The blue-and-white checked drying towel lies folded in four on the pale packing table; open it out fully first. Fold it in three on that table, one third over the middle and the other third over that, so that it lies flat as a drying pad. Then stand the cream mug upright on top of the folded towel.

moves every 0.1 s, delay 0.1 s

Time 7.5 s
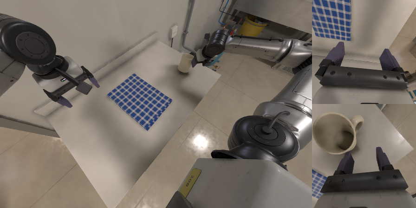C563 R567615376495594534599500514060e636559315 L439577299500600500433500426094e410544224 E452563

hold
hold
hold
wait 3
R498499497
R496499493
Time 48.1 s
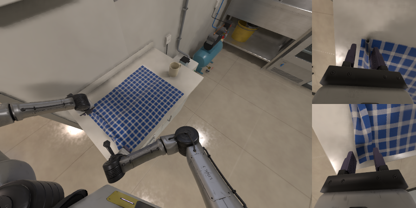C564 R454667254490594533566482572046e537622264 L382666318464593512567517572040e352574265 E518564

R502488504489501500500 L492487494506500495500
R505487507488501500500 L492488494506500494500
R506489508489501500500 L492489495505500495503
R506491508490500500500 L493491496505500496500
R504494506493500500500 L496495497503500497500
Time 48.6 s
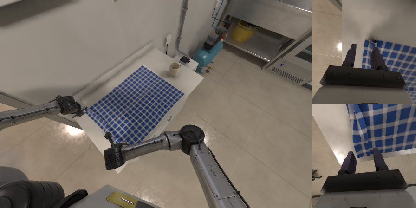C564 R456660257489598514568497573046e542621265 L378660315473594521568503573040e347570252 E518564

hold
hold
hold
hold
hold
R502504501499501499460 L503504502498499497497
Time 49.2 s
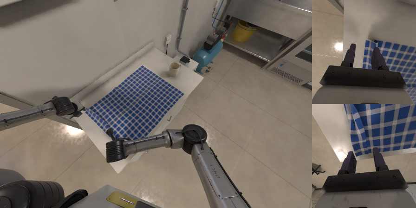C564 R457659258489599510568500573046e543620265 L377659314475594523568500573043e346570251 E518564

R504508502498501498460 L505508505495498495500
R505509502497501497460 L507509507494498494500
R505509502497501497500 L508510507494499493500
R505510502497501498463 L507510506494498492500
R505510502497502498500 L507510506494498493500
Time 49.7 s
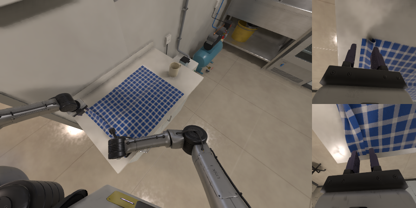C564 R459664259494600505569501572019e544622264 L381664318486598512565500576040e348572257 E518564

R505510502497502498500 L507510506494498493500
R505509502497501498500 L507510506494498493500
R505510502497501498500 L506510506494499493500
R504510502497501498500 L506510505495499494500
R503510502 L504509503497499496500
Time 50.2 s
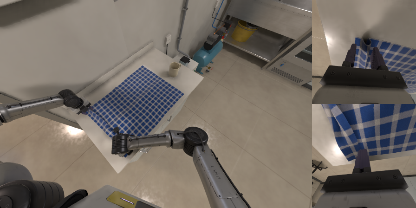C564 R462669260498600499571502570000e545624263 L385670321498600501563500578040e352574265 E518564

R501510501 L501509501
R500511500 L500511500
R500510500 L500511500
R501506500 L500507500
R500503499500500499513 L500502500500500500507
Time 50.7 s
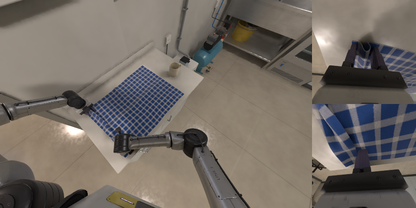C564 R462674261498600499571503570000e545625261 L385674321500600500563500578040e353575267 E518564

R498503497e497499501 L499502498
R496503495500500500527e496499500 L498503497500500500514
R495503494 L498503496
R494503493500500500540 L497503495500500500508
R495503493 L497502494
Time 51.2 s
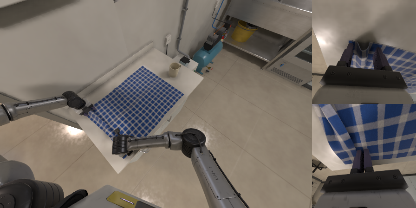C564 R460674259499600499571502570014e542625261 L384674320500600500563500578060e353575267 E518564

R495503494500500500540 L497502495499500500507
R496504494 L498503496
R496504494500501500535 L498503496500500500507
R496504494 L497503495
R496504494500500501530 L497503495500500500507
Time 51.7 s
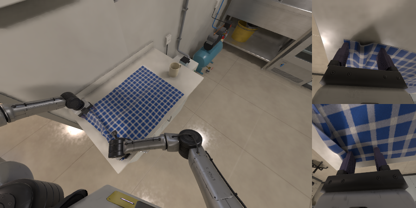C564 R456674256499600499572501570059e539626260 L383674319500600500563500578074e352575265 E518564

R497504494 L498503495
R497504494499500500526 L498503495499500500507
R496504494 L498503494
R496504494 L498503495500500500500
hold
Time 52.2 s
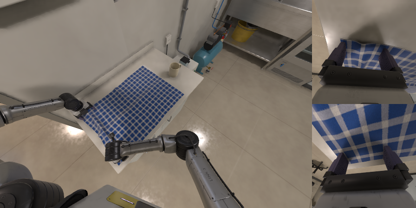C564 R454674253500600499572500570094e536627259 L382674317500600500563500578087e351574264 E518564

hold
R499503497
hold
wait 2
R500495498 L499494496
R499487497500500502490 L499486496500500501490
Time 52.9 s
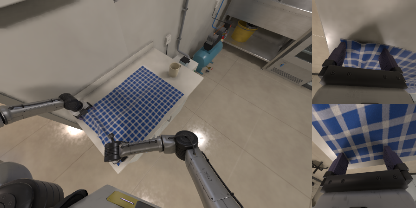C564 R454674253500600499572501570094e536627260 L381674317500600500563500578088e351574263 E518564

R497484497503500504460 L497484498503500504460
R495486498506500506460 L496485499506500507460
R493487497508500508460 L495486497507500509460
R492486496510500510460 L493487495508500510465
R492486496511500510463 L493487495509500511500
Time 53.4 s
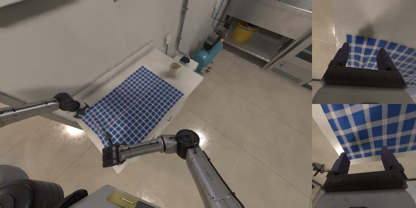C564 R451666251489599509572501570075e537625261 L379666315489599508563501578064e348571256 E518564

R492487496510500509500 L494487496509500511500e497499486
R494490497508500507500e499497503 L495490497507500508500e497501489
R495492498506500505500 L496493498505500506500
R497496499 L498496499
R499499499501500501500
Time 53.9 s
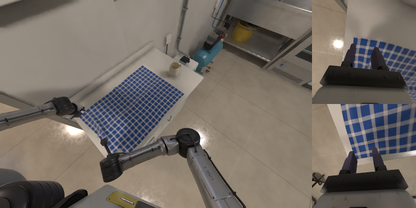C564 R448660250476594524571500570042e537624262 L376660314474594521563500578042e346570251 E518564

hold
hold
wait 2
R500501501
hold
hold
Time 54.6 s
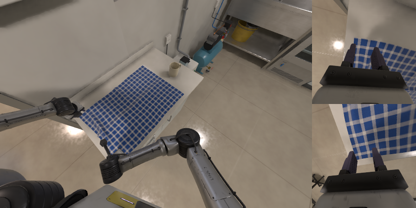C564 R448660250476594524572500570042e537624262 L376660313474594521563500578042e346570251 E518564

hold
R496508497501499499500 L496508499501500500500
R492517494502497499500 L493517497502499499500
R489520492501497499500 L492520495
R491520493501497498500e491511489 L493519496502500499500
R494516496e495513487 L496516498501500499500
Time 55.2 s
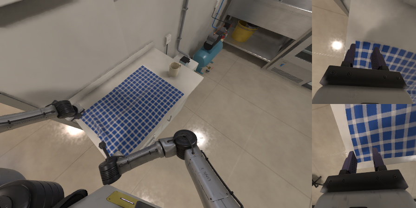C564 R444667247477594525569498572042e533628258 L374667312474594523562498578042e347571253 E518564

R497512497e499512489 L498512499
R499510499e501508493 L499511499
R500510500 L500510500
R500506500 L500505500
L500503500
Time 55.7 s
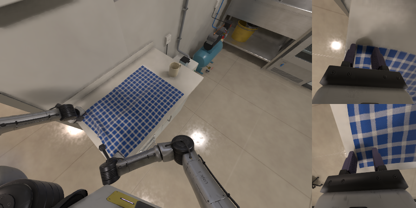C564 R443673246477594525568497573042e533631255 L373673312475594523562497578043e348572255 E518564

hold
R500504500501500500490 L500502500501500500460
R500504500501500500490 L500502500501500500460
R500504500500500500490 L500503500501500500460
R501504501500500499490 L501502501501500499460
R503504502501500500490
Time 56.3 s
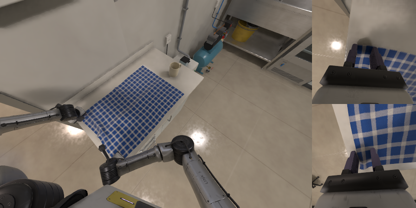C564 R442672246477594525568497574032e533631255 L373673311475594524562497578030e348572255 E518564

R502504501501500500490
R502504501500500500490
R501504500500500500490
R501504499500501500490 L500503499
R501504499500500500490
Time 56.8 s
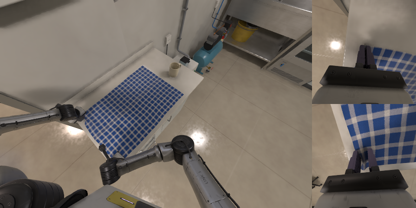C564 R443672246477594526567496574022e533631255 L373673312476594524562496578003e348572255 E518564

R501504499500500500490
hold
R501504499499500500493
R501504499499500500494
R501504499499500500494
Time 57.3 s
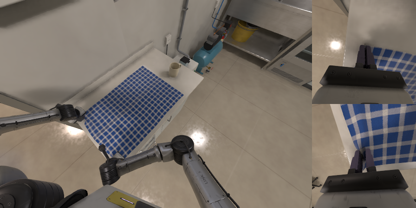C564 R443672247477594526568496574013e533631255 L373673312476594524562496578003e348572255 E518564

R501504499500500501494
hold
hold
hold
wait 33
R506492504499500500500 L503491506499502501500
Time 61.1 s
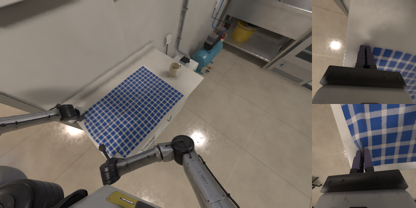C564 R443672246477594526568496574007e533631255 L373673312476594524562496578003e348572255 E518564

R513479511498500501500 L507478514498503502500
R518467519498501502495 L512466523498505502500
R521462523497500503500 L515461528497506503500
R523465525493500506500 L519464529493503506500
R525470527490500509500e541489509 L523471528490501509500
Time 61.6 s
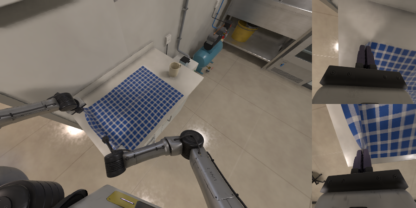C564 R452656256471594520568505573003e546626261 L379656323472594520567505574003e349571259 E518564

R523477524490500509500e538491506 L522478524490500509500
R517484518492500507500 L516484518492500508500
R507493509496500504500 L507492509
L502498502
hold
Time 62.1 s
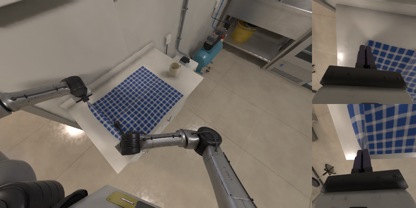C564 R460649264462592509566520572003e558623263 L387648331462592509566520572003e355573271 E518564

hold
R501500500
L500500500499500500500
B502499500
B509496500
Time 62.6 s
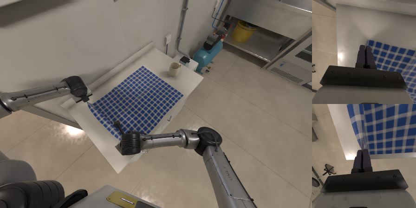C564 R460649264462592509566520572003e558623263 L387648331462592509566521572003e355573271 E518564

B522490500
B535484500
B546479500
B551477500
B551478500
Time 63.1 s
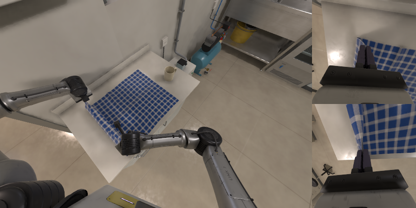C564 R460649264462592509566520572003e558623263 L387648331462592509566521572003e355573271 E518564

B546480500
B536483500
L499501498 B523489500
B509496500
hold
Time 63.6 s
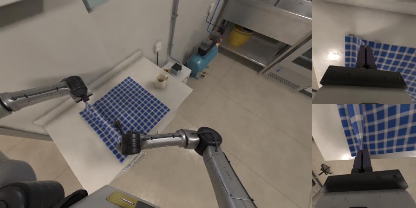C564 R460649264462592509566520572003e558623262 L387648332462592509566521572003e355573271 E518564

hold
hold
hold
hold
hold
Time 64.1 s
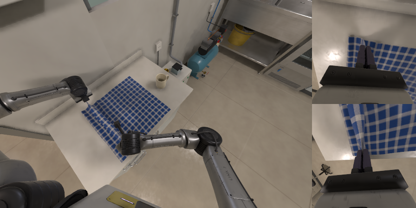C564 R460649264462592509566520572003e558623263 L387648331462592509566521572003e355573271 E518564

hold
R507506507497500503500 L507506507497500503500
R514512515493500506500 L513512515493500506500
R521518522490500509500 L521518522490500509500
R522520524489500510500 L523520525489500510500
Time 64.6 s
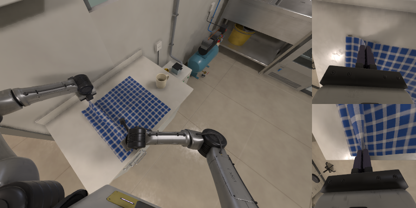C564 R465653269454589501564532570002e566626259 L392653337455589500564533569003e363576283 E518564

R521521523490500508500 L521521523491500509500
R519519521493500506500 L518519521495500506500
R517519519496500504500 L517519519496500504500
R517520518497501503500 L517520519497500503500
R516518517497501503500 L517518518498500502500
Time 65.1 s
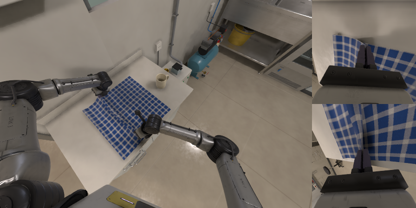C564 R475664281445583490560547565002e576628253 L402664348445583490559547565003e382584300 E518564

R514516515498500502500 L514515515498500502500
R507510508499500501500 L507509508
R502503502 L502503502
hold
R500500500
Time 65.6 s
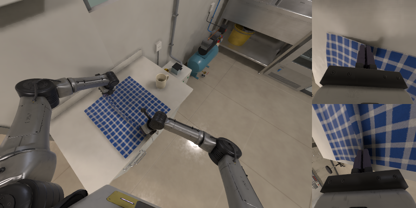C564 R479669285443582489559550563002e578629252 L406669352443582488558550564003e389588303 E518564

hold
hold
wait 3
R500500500500500500528 L500500500500500500527
hold
hold
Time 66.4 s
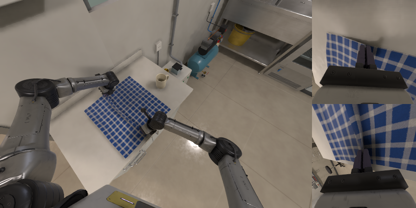C564 R479669285443582489559550564002e578629252 L406669352443582489559550564005e389588303 E518564

hold
hold
hold
hold
R502500503502500498500 L502500503502500498500
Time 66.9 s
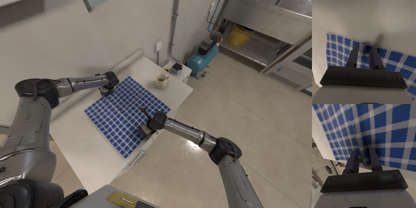C564 R479669285443582489559550564030e578629252 L406669352443582489559550564030e389588303 E518564

R505501506505500496500 L505501506504500496500e500496501
R507501508506500495500 L507501508506500495500
R508501508506500494500 L508501509507500494500
R508501509507500493500 L507502508507500493500
R507501509507500494500 L507502508507500494500
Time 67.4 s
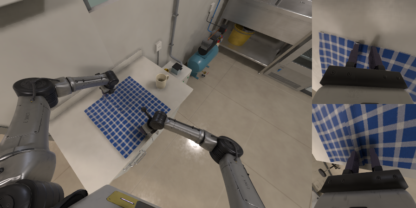C564 R483669288451587497563538568030e579626254 L409669356451587496562538568030e388587303 E518564

R507502508507500494500 L507501508507501494500
R509502508507500493500 L508501508507501494500
R508500508507500494500 L508501508507500494500
R507498509507500494510 L508499509507500493510
R510492511508500492500 L510492511508500492500
